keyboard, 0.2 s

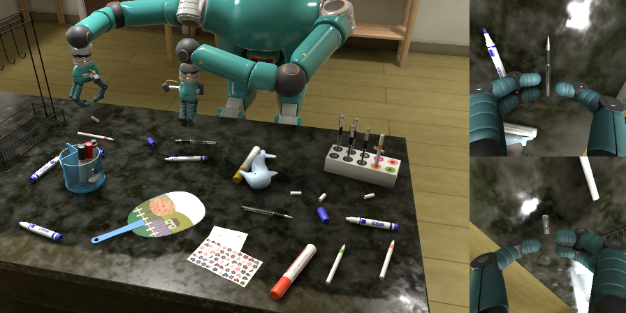R -485 760 1419, 0 100 0, -70 0 -71, 18, tips 0 -18 129, 12 17 130, -12 17 131. L -136 749 1278, -2 100 0, 15 0 99, 18, tips 0 18 130, 12 -17 130, -12 -17 131. Base. Camera 1277, 0 57 82, 100 0 0

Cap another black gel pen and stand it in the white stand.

L> a1 f6 q2 l1
